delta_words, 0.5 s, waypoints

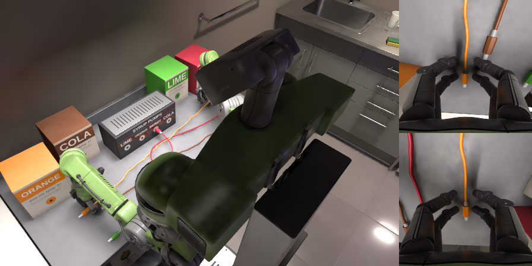R 81 999 1155, 2 100 1, -79 1 61, 27, tips 18 -22 147, 18 21 147, -18 21 147, -18 -21 146. L -367 999 550, -1 100 -2, 81 0 -59, 27, tips 19 22 146, 18 -21 146, -18 -21 146, -18 22 146. Base. Camera 1025, 3 73 68, 100 -4 0

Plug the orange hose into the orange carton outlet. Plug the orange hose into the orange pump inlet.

R down 14 tipaway 0 open 3t500499500i500503501m500501500r500499500 L left 1 down 14 near 2 tipaway 0 open 2t500500500i500499500m500499500r500500500 B500500500
